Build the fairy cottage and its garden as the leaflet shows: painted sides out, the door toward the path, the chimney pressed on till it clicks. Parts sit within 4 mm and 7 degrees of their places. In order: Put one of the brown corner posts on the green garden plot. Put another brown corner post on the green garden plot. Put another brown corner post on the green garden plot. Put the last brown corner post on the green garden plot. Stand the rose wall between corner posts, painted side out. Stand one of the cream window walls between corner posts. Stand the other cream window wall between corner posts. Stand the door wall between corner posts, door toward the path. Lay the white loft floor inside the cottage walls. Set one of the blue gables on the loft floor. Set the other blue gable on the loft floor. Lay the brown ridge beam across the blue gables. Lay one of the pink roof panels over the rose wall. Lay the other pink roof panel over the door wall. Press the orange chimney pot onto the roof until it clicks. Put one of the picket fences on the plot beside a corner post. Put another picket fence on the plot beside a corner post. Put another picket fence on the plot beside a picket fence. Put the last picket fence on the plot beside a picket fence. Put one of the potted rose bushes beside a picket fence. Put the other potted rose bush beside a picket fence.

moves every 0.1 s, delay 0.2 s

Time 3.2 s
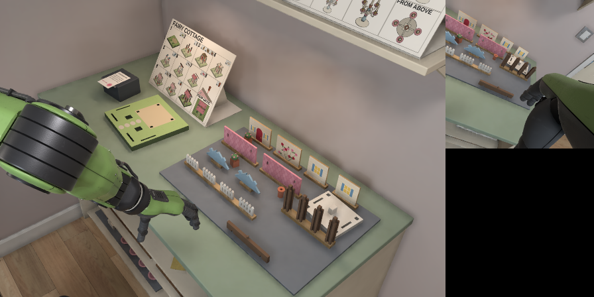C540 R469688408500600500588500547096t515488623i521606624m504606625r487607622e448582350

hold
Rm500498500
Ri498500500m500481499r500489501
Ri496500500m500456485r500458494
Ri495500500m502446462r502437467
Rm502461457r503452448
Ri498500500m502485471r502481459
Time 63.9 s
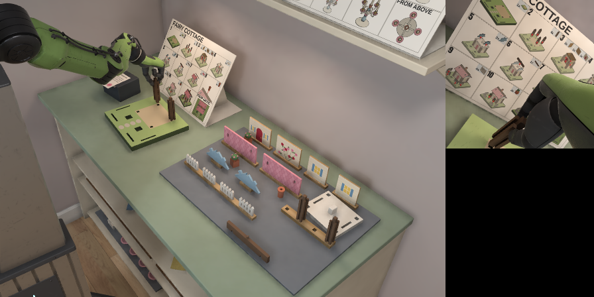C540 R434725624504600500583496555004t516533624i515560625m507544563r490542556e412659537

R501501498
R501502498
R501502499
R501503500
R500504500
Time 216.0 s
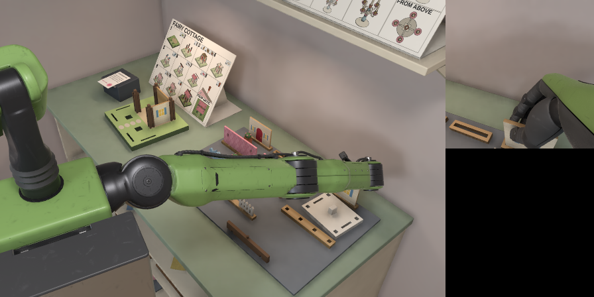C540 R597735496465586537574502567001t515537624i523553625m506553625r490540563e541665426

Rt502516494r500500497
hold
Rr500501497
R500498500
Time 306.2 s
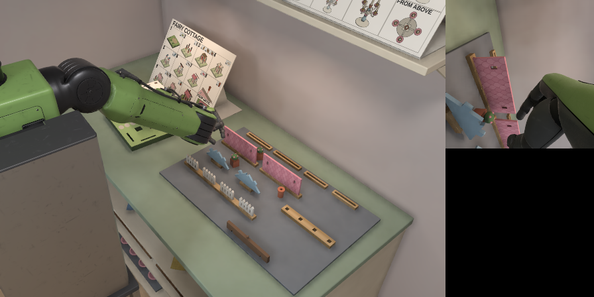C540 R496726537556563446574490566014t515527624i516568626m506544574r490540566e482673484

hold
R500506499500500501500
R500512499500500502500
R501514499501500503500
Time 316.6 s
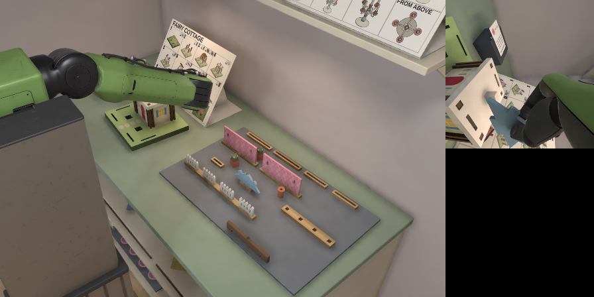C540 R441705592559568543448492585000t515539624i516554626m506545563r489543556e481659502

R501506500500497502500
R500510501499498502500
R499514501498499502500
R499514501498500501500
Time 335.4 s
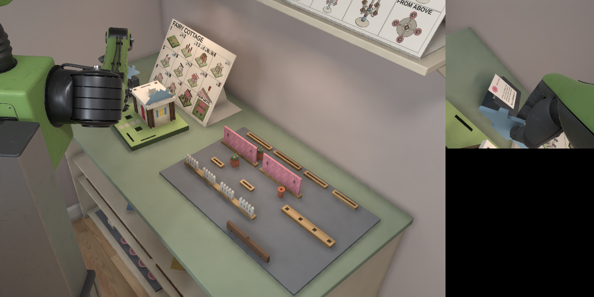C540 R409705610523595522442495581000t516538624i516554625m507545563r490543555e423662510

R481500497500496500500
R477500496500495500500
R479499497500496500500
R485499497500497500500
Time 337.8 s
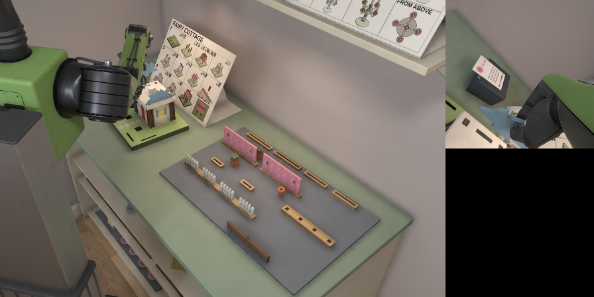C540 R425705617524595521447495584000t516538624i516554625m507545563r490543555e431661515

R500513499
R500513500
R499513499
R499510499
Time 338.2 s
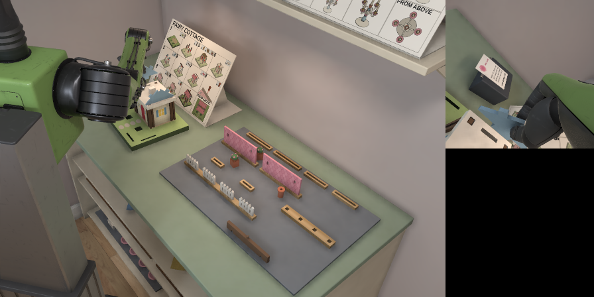C540 R425708616524595521447495584000t516538624i516554625m507545563r490543555e431662515

R500507500t501511496
hold
hold
hold
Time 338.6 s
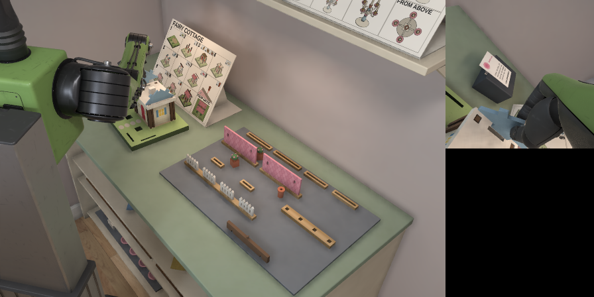C540 R424712616524595521447495585000t515538624i516554625m507545563r490543555e432662515

hold
R500499500501500500500
R501500501
R501501501501500500500
R501501501
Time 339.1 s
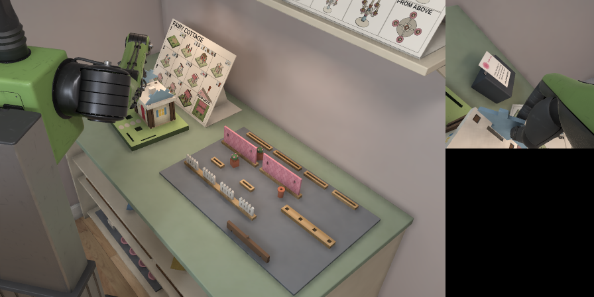C540 R425712616524595522447494585000t515538624i516554625m507545563r490543555e432662514

R501502501
R501502501
R500503501
R500503500
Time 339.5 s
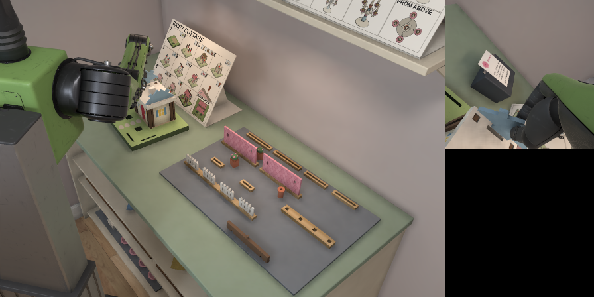C540 R425713617524594522447494585000t515538624i516554625m507545563r490543555e432662515

R500503500500500500500
R500503500
R500503500
R500503500
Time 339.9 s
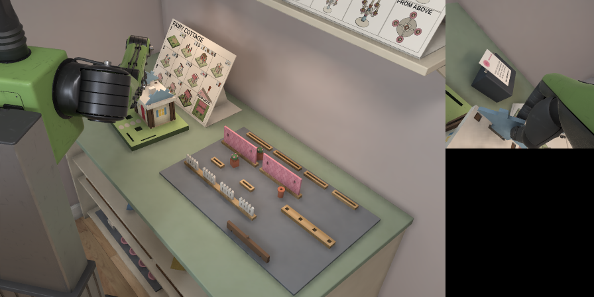C540 R425714617525594522447494585000t515538624i516554625m507545563r490543555e432662515

R500504500
R500503500
R500503500
hold
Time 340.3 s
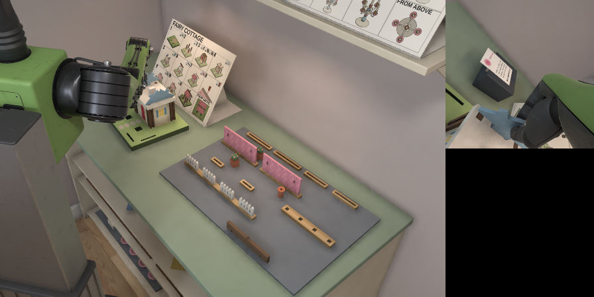C540 R425716617525594522447494585000t515538624i516554625m507545563r490543555e432661515

hold
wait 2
R500500500500501501500
R500501500
R500502500
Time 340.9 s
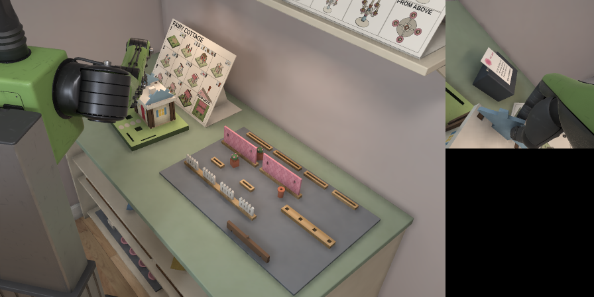C540 R425716617525594522447494585000t515538624i516554625m507545563r490543555e432661515

R500503500
hold
R500502500
R500502500
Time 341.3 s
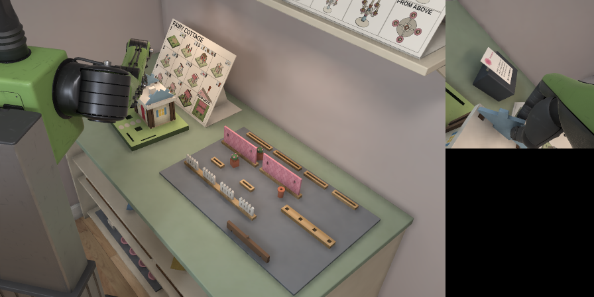C540 R425717617524595522448494585000t515538624i516554625m507545563r490543555e432661515

R500503500
R500503500
hold
hold
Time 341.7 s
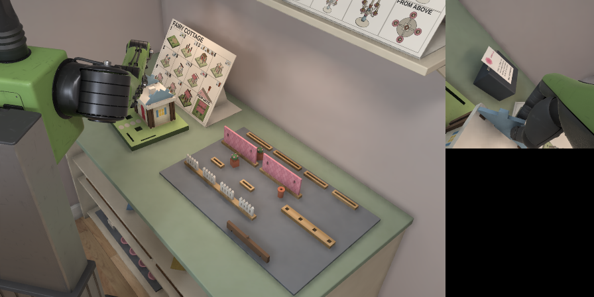C540 R425718617524594522448493585000t515538624i516554625m507545563r490543555e432660516

Rt502508498i502490497
Rt501503499i501497499
Rt500499500i500501500
Rt500498500i499502500
Rt500497500i499503500
Rt500496500i499504500
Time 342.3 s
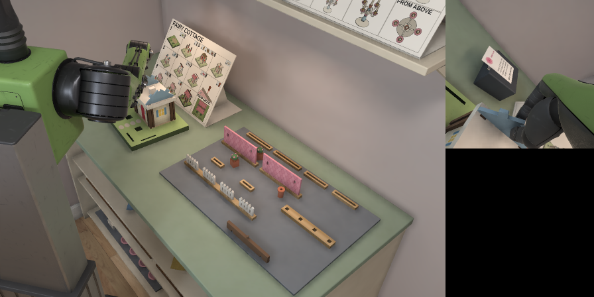C540 R425718617524594522448493585000t515537624i517555626m507545563r490543555e432660516

Rt500494500i499507500m500498503r500498504
Rt500496500i499506500m500499507r500497506
Rm500499507r500497507
Ri500502500m500500503r500499506
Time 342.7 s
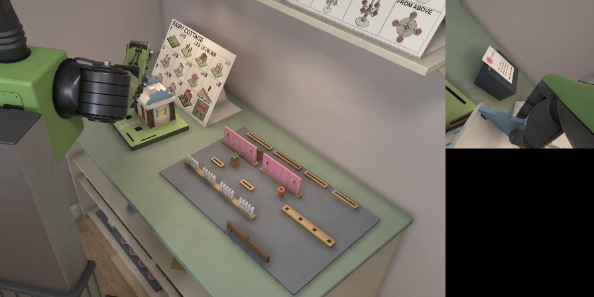C540 R425718617524594522448494585005t515532624i516559626m507544564r490542556e432660516

Rm500500502r500500504
R500496500m500500502
R500492500r500500501
R500489500m499500502
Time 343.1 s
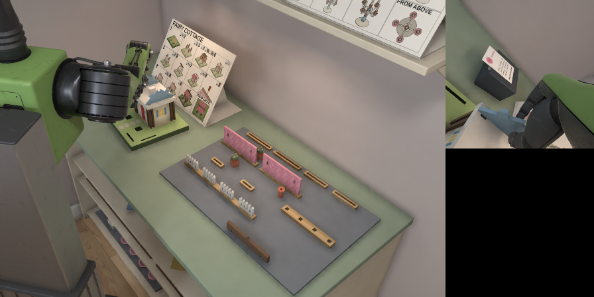C540 R425718617524594522448494585009t515530624i515564626m507543570r490540565e432660516

R500487500m499500502
R500484500m500500502
R500481500t500495501i499504500
R501477500499500500500t500494501i499505500m500501501
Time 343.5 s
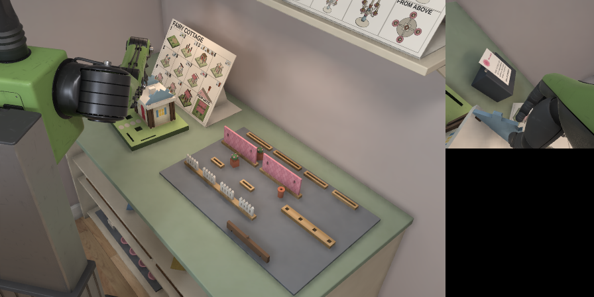C540 R425714617524595522448493585009t515530624i515564626m506543573r490540565e432662515

R505476498498501501500i500504500
R519483493497505502500t500498500
R534495485497510503500
R544504478497513504500
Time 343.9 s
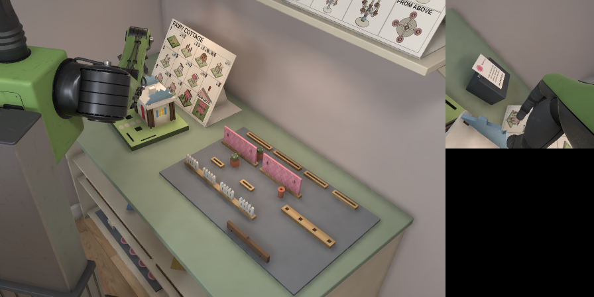C540 R426705617523595521448494585016t515525625i515568626m506544574r490540565e432662515

R546508473497515504500
R546509469497515504500
R544510466497515503500
R541510463497514502500
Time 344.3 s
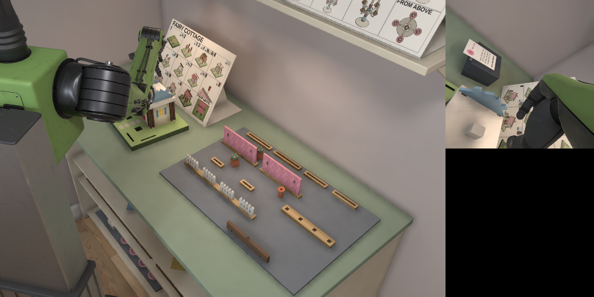C540 R442705608521597513464495593017t515524625i515569626m506544574r490540565e438672509

R539510461498513501500
R537511458498513501500
R534511456497513501500
R531510454497513500500
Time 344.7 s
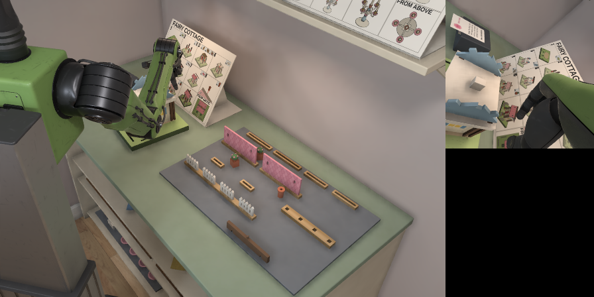C540 R459709592519598506484497599017t515524625i515569626m506544574r490540565e445684498

R528510453497512500500
R526510451497512499500
R524509450497511499500
R521509449498511499500
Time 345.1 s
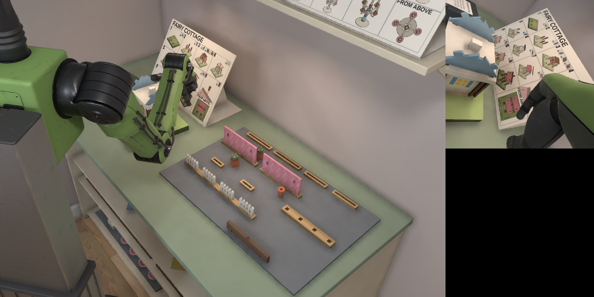C540 R472714573519598499503500600017t515524625i515569626m506544574r490540565e452694483

R518509449498510498500
R515508449497510498500
R513508450497509498500
R509510458496507499500
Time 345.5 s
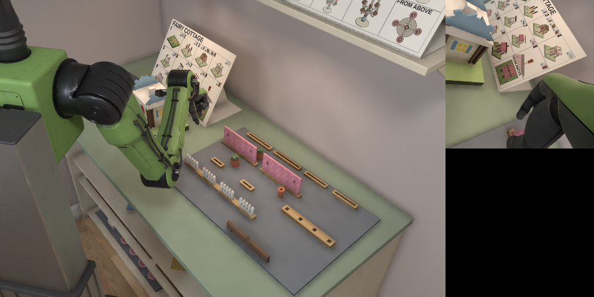C540 R481717551520598493519503598017t515524625i515569626m506544574r490540565e459700465

R506512468496505500500
R503515483497503500500
R501515494498501501500
R500510499
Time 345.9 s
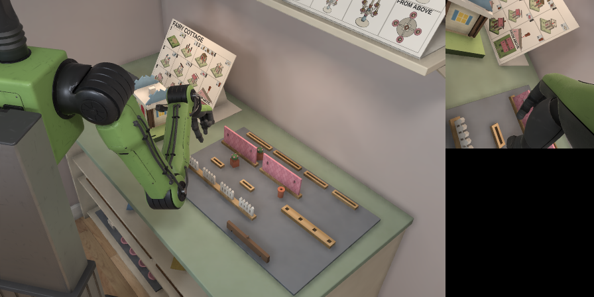C540 R485721533520597487529507595017t515524625i515569626m506544574r490540565e464702449

hold
hold
hold
B496500497
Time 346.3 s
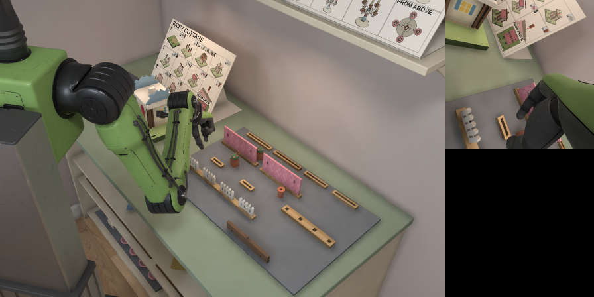C540 R485726531519597485530509595017t515524625i515569626m506544574r490540565e464702447

R500500501 B484500490
B468501479
R500498495500500500500 B455501471
B447501467
